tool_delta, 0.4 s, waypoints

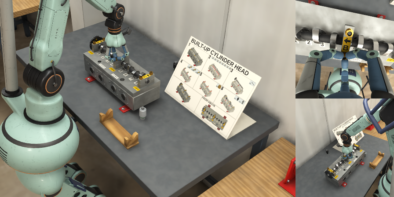R -138 996 1537, 1 100 0, 31 0 -95, 8, tips 0 -12 132, 10 5 132, -10 6 132. Base. Camera 1988, 1 62 78, 100 -1 0

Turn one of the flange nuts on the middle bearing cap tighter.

R500500499500500500509t500494500i504503500m496502500
